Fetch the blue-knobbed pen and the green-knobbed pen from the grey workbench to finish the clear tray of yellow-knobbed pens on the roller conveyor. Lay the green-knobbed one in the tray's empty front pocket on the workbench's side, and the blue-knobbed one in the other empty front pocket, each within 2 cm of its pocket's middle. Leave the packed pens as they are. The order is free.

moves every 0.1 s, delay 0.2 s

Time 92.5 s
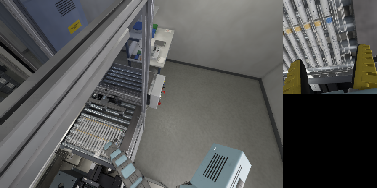C557 R426818287487599505595514471092e467715257

hold
R500496500e499496501
R500489500e499488501
R500481500e500481501
R500476500e501477500
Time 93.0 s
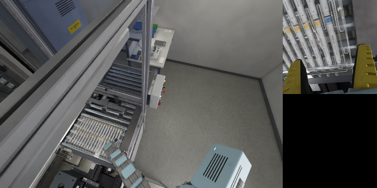C557 R426817287487599504595514471092e467714257

R500473500e501476499
R500477500e500478499
R501479500e499479500
R500478500e499478500
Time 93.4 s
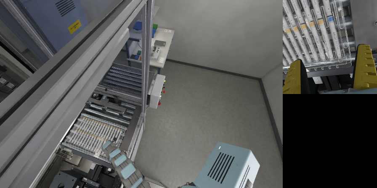C557 R425807287486599504595514471092e467704257

R500477500e499478500
R500479500e499479501
R500485500e498483502
R500492500
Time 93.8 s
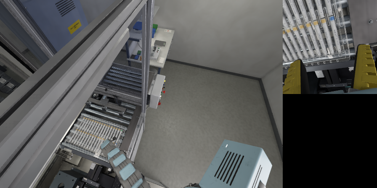C557 R426797287487599504595514471092e467695257

R501498500
hold
hold
hold
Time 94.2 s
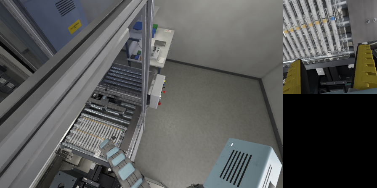C557 R426793287487599505595514471092e467690257

hold
hold
hold
hold
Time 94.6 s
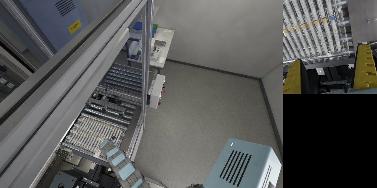C557 R426793287487599504595514471092e467690257

hold
hold
hold
hold
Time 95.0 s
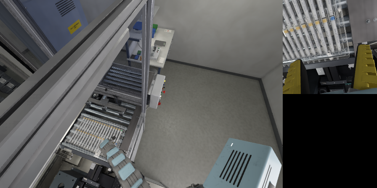C557 R426793287487599504595514471092e467690257

done
